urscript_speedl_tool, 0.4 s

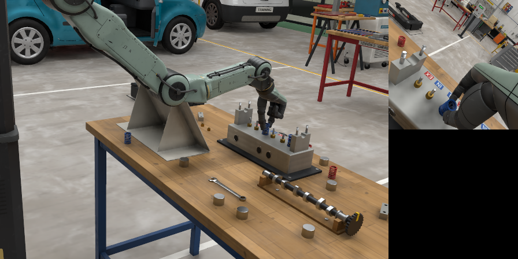R 310 564 1620, 0 100 0, 71 0 70, 11, tips 20 35 149, 21 76 150, 9 54 76, -13 52 67. Base. Camera 1549, 2 35 94, 100 -7 0

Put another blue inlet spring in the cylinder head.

speedl(in_tool([0.000, 0.000, 0.000, 0.00, 0.00, 0.00]), a=5)
rq_move(215)
set_thumb([-0.001, -0.021, 0.001])
set_index([-0.003, 0.022, 0.001])
set_middle([0.000, -0.002, 0.002])
set_ring([0.000, -0.003, 0.005])
set_base([0.000, 0.000, 0.000])
